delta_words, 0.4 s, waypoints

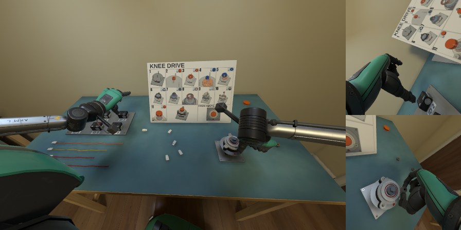R 247 389 231, 0 100 0, 88 0 47, 3, tips 15 34 106, 19 59 107, 7 45 63, -10 43 56, -22 42 51. L -254 319 450, -7 70 71, -51 59 -63, 69, tips 15 12 123, 15 -101 125, 7 -43 75, -10 -40 66, -21 -39 60. Base. Head 22 36. Camera 451, -3 68 74, 100 5 0

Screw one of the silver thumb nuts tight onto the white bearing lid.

R right 1 up 4 away 5 tipnear 1 ccw 18 open 4t501497500i499501499m500500500r500500500l500500500 L right 1 away 1 tipaway 0 open 1t500500500i500496499m500500500r500500499l500500500 B500500500
